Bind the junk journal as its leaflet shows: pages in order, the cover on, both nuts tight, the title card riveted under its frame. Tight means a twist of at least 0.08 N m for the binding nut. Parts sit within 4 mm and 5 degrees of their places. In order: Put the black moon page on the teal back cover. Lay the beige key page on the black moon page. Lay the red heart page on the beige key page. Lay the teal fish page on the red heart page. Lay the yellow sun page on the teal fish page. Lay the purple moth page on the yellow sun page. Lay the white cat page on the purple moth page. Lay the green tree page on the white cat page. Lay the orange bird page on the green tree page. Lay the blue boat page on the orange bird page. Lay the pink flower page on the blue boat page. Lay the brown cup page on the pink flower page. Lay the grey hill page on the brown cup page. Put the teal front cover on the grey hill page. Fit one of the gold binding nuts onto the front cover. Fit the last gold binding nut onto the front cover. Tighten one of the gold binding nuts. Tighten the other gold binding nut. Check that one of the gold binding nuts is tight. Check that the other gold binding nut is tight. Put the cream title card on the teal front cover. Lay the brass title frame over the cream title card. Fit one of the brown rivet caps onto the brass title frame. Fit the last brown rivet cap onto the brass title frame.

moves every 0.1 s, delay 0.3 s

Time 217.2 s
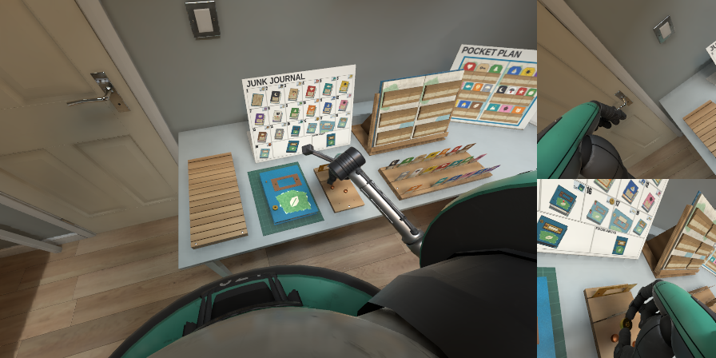C555 R555634344501600500549500587005t518533606i518560607m507545562r490542556l478541551e590593251 L410517312500600500524500403096t515512623i521394624m504394625r487393622l472396602e375520233 E486554

R478500500500481501500
R478500500500481501500
R477500500500481501500
R478500500500481500500
R479499501500481500500
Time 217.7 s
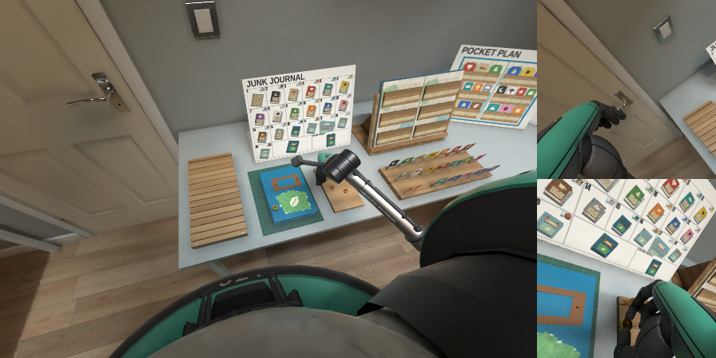C555 R542634344500600500512500599005t518533606i518560607m507545562r490542556l478541551e594591254 L410517312500600500524500403096t515512623i521394624m504394625r487393622l472396602e375520233 E486554

R480499501500481501500
R479499501500481501500
R478500500500481501500
R478500501500481501500
R478499501500481501500
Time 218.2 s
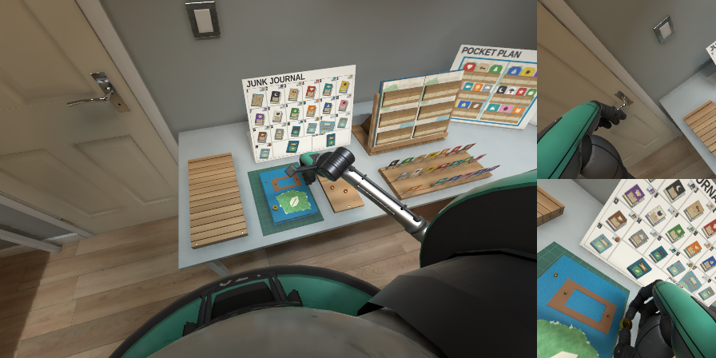C555 R532634345501600500479500598005t518533606i518560607m507545562r490542556l478541551e596589259 L410517312500600500524500403096t515512623i521394624m504394625r487393622l472396602e375520233 E486554

R478499501500481500500
R478499501500481500500
R478499501500481501500
R478499500500481501500
R478499500500481501500
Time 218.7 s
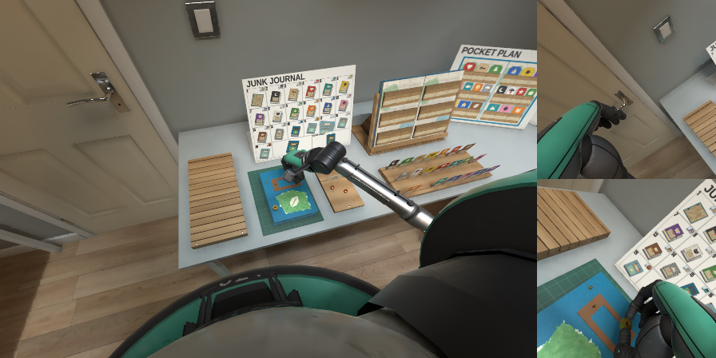C555 R519634345501600500446500584005t518533606i518560607m507545562r490542556l478541551e595587268 L410517312500600500524500403096t515512623i521394624m504394625r487393622l472396602e375520233 E486554

R478500501500481501500
R477503501500481500500
R479506501500484500500
R483509501500490501500
R489509500500495501500
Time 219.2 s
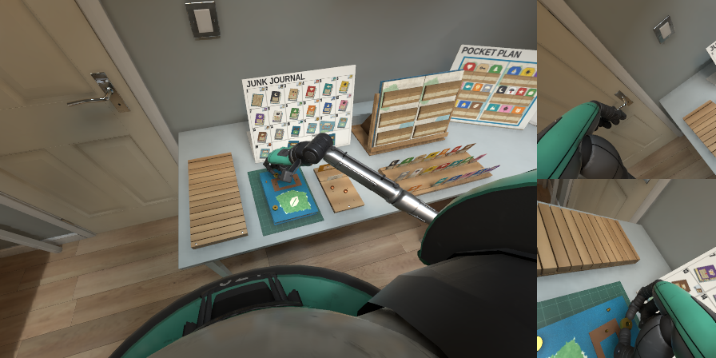C555 R506634346500600500418500557005t518533606i518560607m507545562r490542556l478541551e590585279 L410517312500600500524500403096t515512623i521394624m504394625r487393622l472396602e375520233 E486554

R494507499
R497504499
R498503500
hold
R500500500
